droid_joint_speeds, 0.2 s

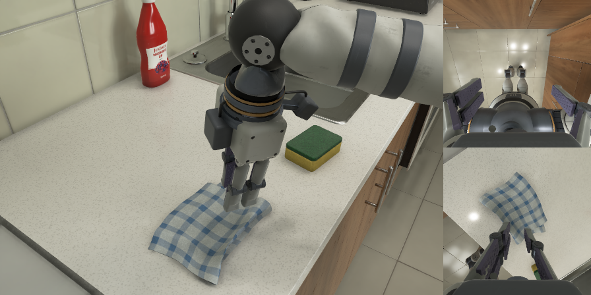R joints 154 3 -81 67 40 -88 -37, 363 -544 100, -9 -17 -98, -52 -83 20, 27. L joints 165 4 97 72 -41 -112 81, 281 -22 217, 0 0 -100, 0 -100 0, 120. Torso joints 370. Camera 699 -331 456, -66 -46 -59, -58 82 0

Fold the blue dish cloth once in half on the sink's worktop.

[-0.01, 0.36, -0.08, -0.40, 0.06, -0.28, 0.65, 0.78, 0.00, 0.00, 0.00, 0.00, 0.00, 0.00, 0.00, 0.00, 0.000]
